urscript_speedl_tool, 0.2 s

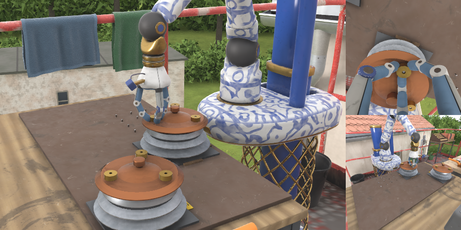R -49 431 1100, 1 100 0, -36 0 93, 20, tips 0 -17 146, 16 8 146, -17 7 146. Base. Camera 1361, 0 36 93, 100 0 0

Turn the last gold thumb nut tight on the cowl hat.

speedl(in_tool([0.003, 0.001, 0.000, 0.01, 0.00, 0.32]), a=5)
rq_move(246)
set_thumb([0.000, 0.000, 0.000])
set_index([0.000, 0.000, 0.000])
set_middle([0.000, 0.000, 0.000])
set_base([0.000, 0.000, 0.00])
